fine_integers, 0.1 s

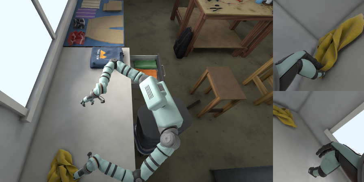R 589 -198 969, 17 0 -99, 99 0 17, 42, tips 13 12 104, 18 66 105, 4 67 105. L 742 239 816, 30 9 -95, -91 -28 -31, 1, tips 13 -30 105, 18 -43 106, 3 -42 106. Base. Camera 433 341 1932, -21 -49 -85, -95 30 6
58852,-19763,96901,21361,21291,1809,4157,1283,1226,10407,1793,6606,10547,359,6680,10505,74224,23873,81642,-23081,17133,-2789,65,1290,-2950,10531,1812,-4335,10588,287,-4216,10632,0,0,0

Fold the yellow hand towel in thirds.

58927,-19736,96856,21365,21297,1798,4178,1296,1193,10410,1790,6625,10549,356,6667,10478,74299,23936,81205,-23088,17118,-2761,0,1737,-6611,8579,1449,-1773,9183,492,-2857,9841,-2,2,2
